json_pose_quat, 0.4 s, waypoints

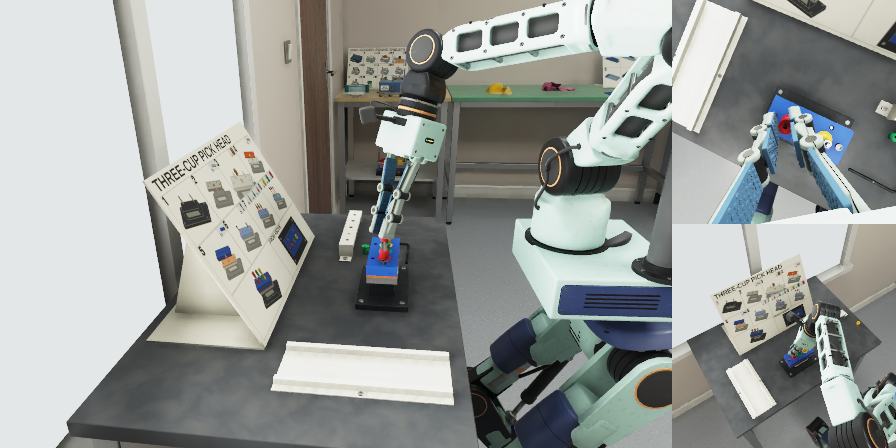R 381 137 991, 26 20 -94, 58 -81 0, 14. Camera 389 923 1314, 9 -92 -38, -100 -8 -2
{"arm": {"position": [0.381, 0.137, 0.991], "rotation": [0.053, -0.938, -0.303, -0.158], "gripper": 0.014}}

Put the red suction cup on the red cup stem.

{"arm": {"position": [0.381, 0.137, 0.987], "rotation": [0.054, -0.939, -0.302, -0.158], "gripper": 0.000}}
